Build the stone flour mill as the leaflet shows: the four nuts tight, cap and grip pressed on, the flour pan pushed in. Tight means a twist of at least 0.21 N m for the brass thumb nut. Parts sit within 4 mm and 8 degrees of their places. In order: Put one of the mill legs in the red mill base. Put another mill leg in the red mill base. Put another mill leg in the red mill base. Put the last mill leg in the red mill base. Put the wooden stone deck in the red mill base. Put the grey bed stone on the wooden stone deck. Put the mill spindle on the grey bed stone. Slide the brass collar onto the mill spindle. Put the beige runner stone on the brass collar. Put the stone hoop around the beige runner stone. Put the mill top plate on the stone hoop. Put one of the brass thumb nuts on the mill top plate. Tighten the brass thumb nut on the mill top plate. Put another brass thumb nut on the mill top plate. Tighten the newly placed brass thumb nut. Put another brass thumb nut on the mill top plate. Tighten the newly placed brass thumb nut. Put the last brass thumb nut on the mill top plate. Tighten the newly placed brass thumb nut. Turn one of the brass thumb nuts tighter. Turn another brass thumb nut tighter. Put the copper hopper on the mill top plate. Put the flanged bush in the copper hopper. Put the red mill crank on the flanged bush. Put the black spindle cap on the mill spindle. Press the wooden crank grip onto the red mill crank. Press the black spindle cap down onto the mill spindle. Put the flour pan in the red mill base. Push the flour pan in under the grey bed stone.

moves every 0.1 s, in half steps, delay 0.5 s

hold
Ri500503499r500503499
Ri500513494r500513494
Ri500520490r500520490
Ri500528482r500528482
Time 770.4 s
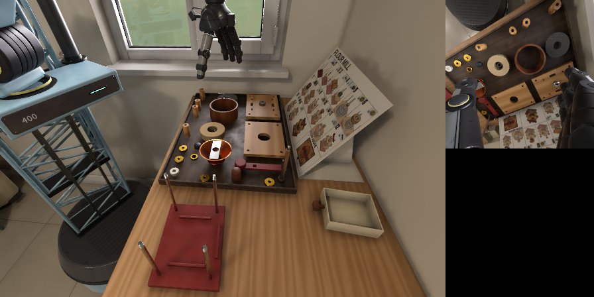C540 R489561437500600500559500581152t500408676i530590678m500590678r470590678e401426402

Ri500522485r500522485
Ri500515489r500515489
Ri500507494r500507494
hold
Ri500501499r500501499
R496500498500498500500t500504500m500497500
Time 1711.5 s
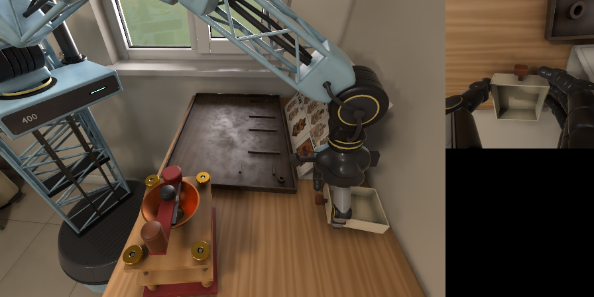C540 R560606328517598498522498598100t500438676i530541677m500561678r470561678e450487359

R487480497500498497500
R478462492
R470446488500498500500
R463434486500496500500
R457430488500496500500
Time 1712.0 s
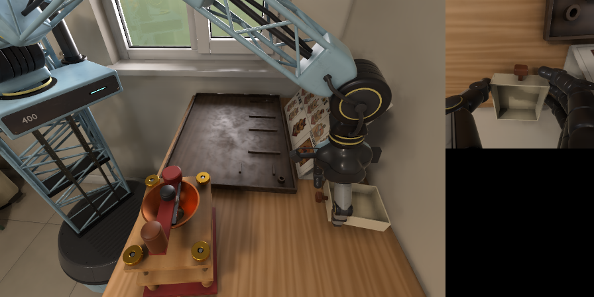C540 R560605328517599498522498598100t500438676i530541677m500561678r470561678e449485359

R455428485500496500500
R456428484500496500500e457444501
R452430485500496500500e456442503
R444432489500496500500e450440502
R438430491500496500500e444438501
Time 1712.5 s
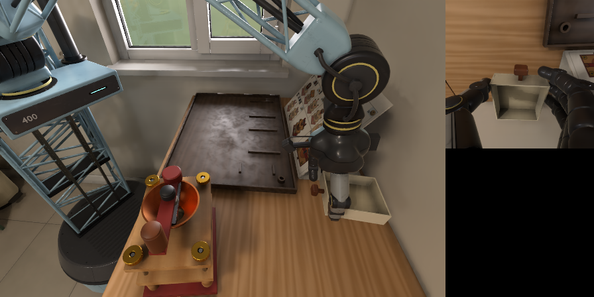C540 R553593326518598498519498598100t500438676i530541677m500561678r470561678e443475358

R437432492501496502500e443440503
R434436495500496500500
R428440494500496500500
R424446495502496499500
R424450495502496499500
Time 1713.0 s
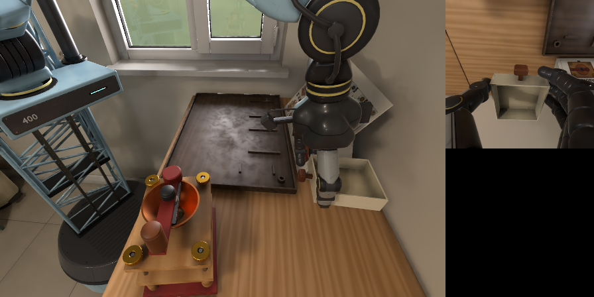C540 R540575323519598498516499599100t500438676i530541677m500561678r470561678e430459358

R422458496500496500500
R422462496500496500500
R421470498500496500500
R419474496502496499500
R419478496
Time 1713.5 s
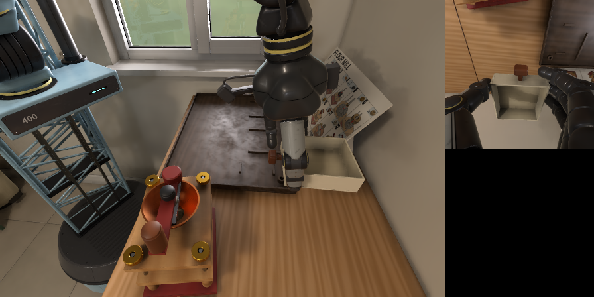C540 R522560321520598499512498599100t500438676i530541677m500561678r470561678e414443359

R420482493500496500500
R418488492
R417494490501496502500
R414496490501496502500
R416498489500496500500
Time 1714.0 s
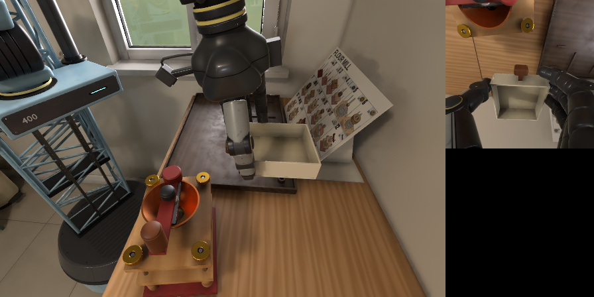C540 R502552321521598500508499600100t500438676i530541677m500561678r470561678e396431363

R416498489500496500500
R416500489501496502500
R416502486501496502500
R416502486500496500500
R415498487500496500500
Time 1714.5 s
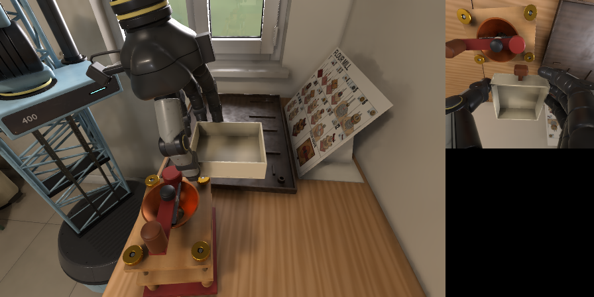C540 R481551318520598500505499600100t500438676i530541677m500561678r470561678e382423367

R412494489
R413496488501496502500
R417496487500496500500
R417498487500496500500
R414498490500496500500
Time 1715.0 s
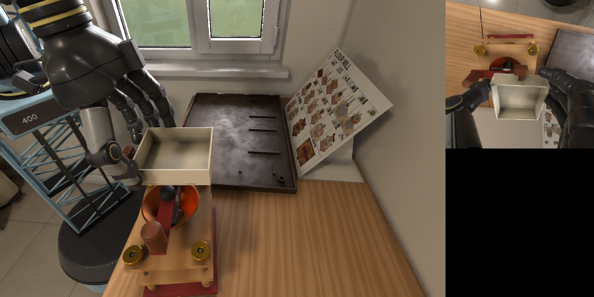C540 R459551315521598501501499600099t500438676i530541677m500561678r470561678e370419372

R410498488501496502500
R411504485501496502500
R418520484
R429536486500498500500
R451558484
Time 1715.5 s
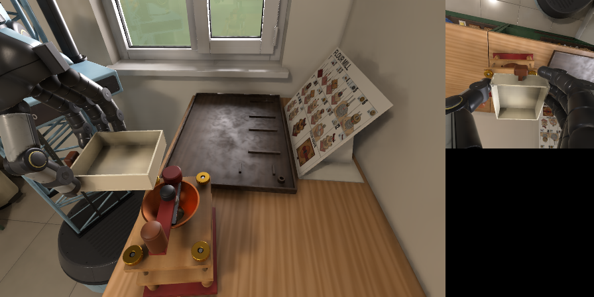C540 R437550312521598502498499600099t500438676i530541677m500561678r470561678e360415379

R473576483500498500500
R493586485
R501586489t500526498m500478499r500480499
R506584492498500501500
R509584492
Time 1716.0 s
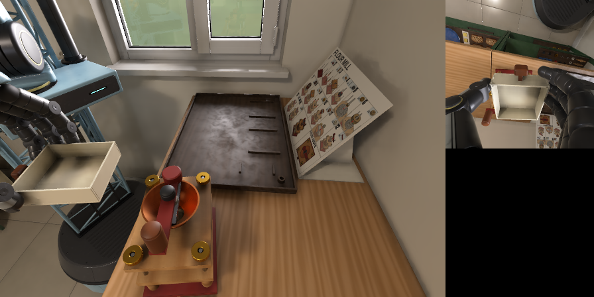C540 R417556309521598503495499600099t500438676i530541677m500561678r470561678e354414382

R509584492e517534416
R505584493e505538411
R503584495e498544409
R503582497e498548412
R503574497e496546419
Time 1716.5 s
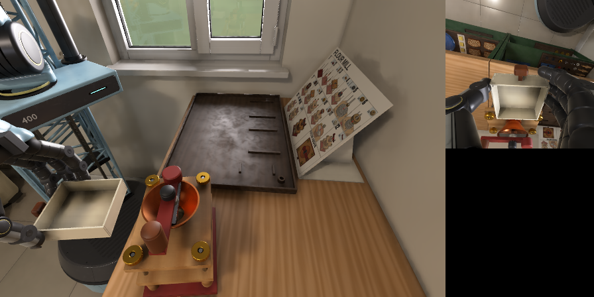C540 R415578305520598503494498600099t500438676i530541677m500561678r470561678e359419365

R500562500e496542431
R501544502e499530454
R501526502
R501510502
hold
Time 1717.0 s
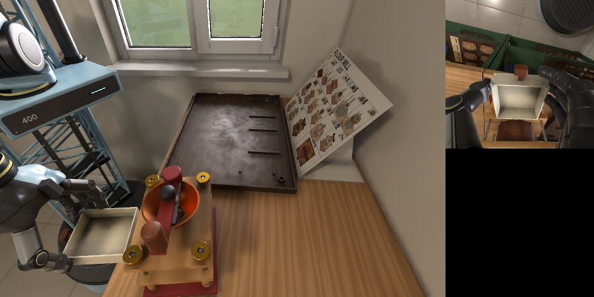C540 R417600304520598503494498600099t500438676i530541677m500561678r470561678e362429342

hold
hold
hold
R503500500
R506500501
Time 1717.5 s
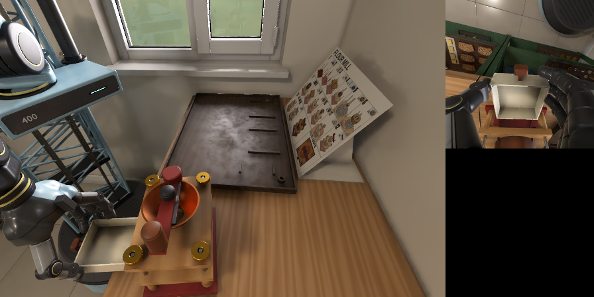C540 R417609304520598503494498600099t500438676i530541677m500561678r470561678e363436331

R508502501
R510504500
R511504501
R510502500499502498500
R510502500
R511502501
R513500503
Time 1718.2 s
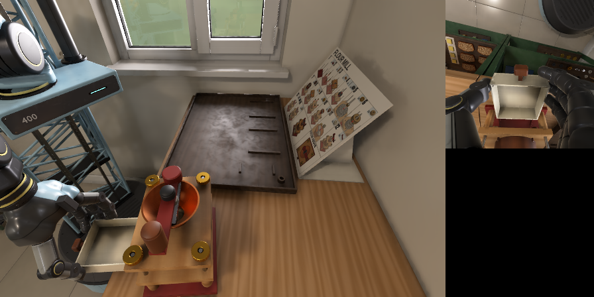C540 R418609304520598503494499600099t500438676i530541677m500561678r470561678e364437331

R513500503
R511500501
R513500500
R513500500
R511500501
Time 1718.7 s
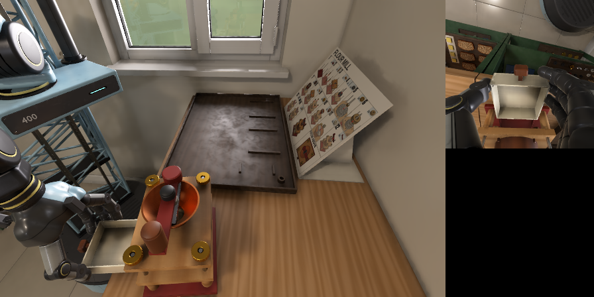C540 R421610304520598502495499600099t500438676i530541677m500561678r470561678e366438330

R511500501
R510498500
R510498500t500526498i500498500m500478499r500480500
R511498501
R513498503
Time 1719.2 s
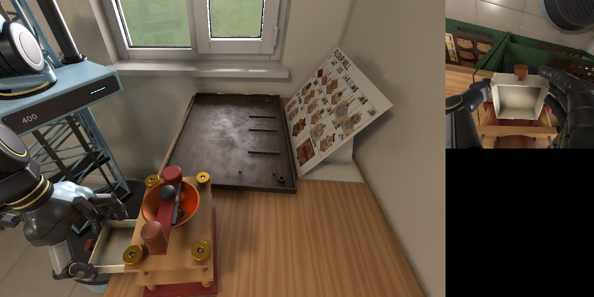C540 R424610304520598502495499600099t500438676i530541677m500561678r470561678e369438330

R513498503
R511500501
R511500501
R508500501
hold
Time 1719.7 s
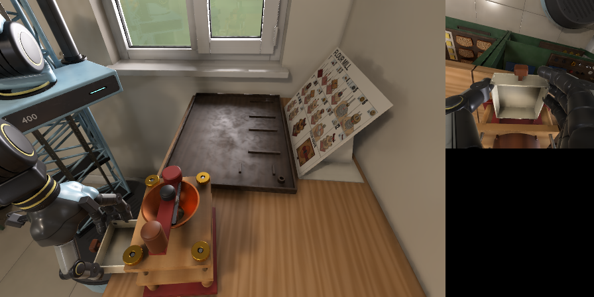C540 R427610304520598502495499600096t500440676i530540678m500559678r470559678e371439331

hold
hold
hold
R503498500
R506498501
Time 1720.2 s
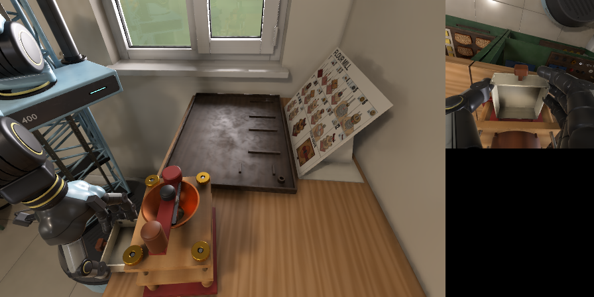C540 R430611305520598502495499600096t500440676i530539678m500559678r470559678e373439331

R507500502
R507500502
R507498502
R507498499
R508498501
R510498500
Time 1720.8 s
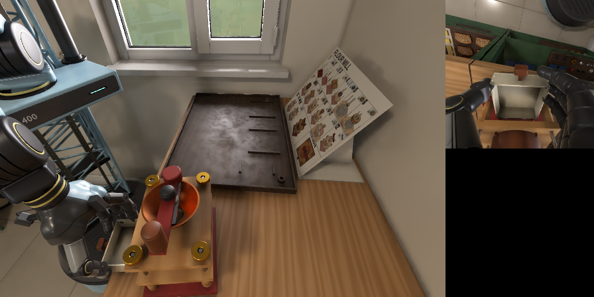C540 R431610305521598502495499600096t500440676i530539678m500559678r470559678e373439331

R510498500
R512500498
R512500498
R513500500
R514500501
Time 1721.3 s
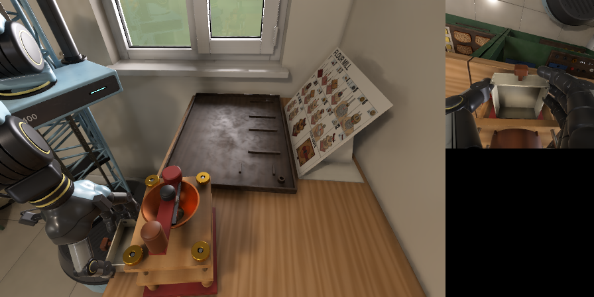C540 R433610305521598502495499600096t500440676i530539678m500559678r470559678e374439331

R514500501
R513500500
R511500501
R511500501
R513500503
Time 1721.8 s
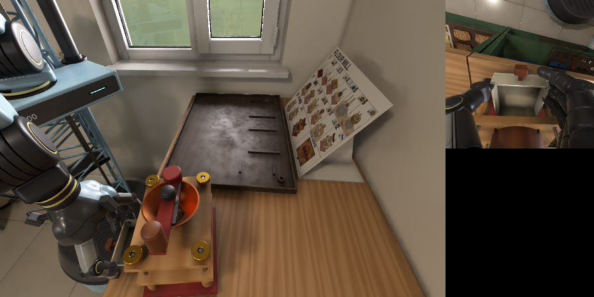C540 R436611305521598502495499600096t500440676i530539678m500559678r470559678e376440331

R511500501
R511500501
hold
hold
hold
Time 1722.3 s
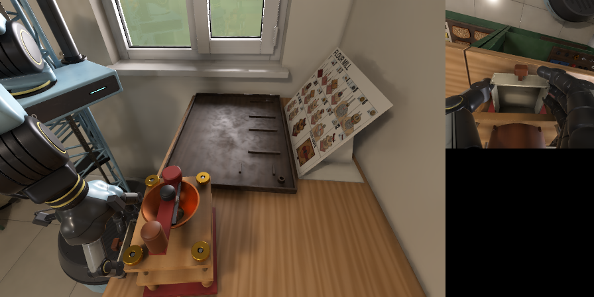C540 R439611305521598502495499600096t500440676i530539678m500559678r470559678e378440331

hold
R500500500
R503502500
R504502502
hold
R501502502500500503500
hold
R500500500500500500500
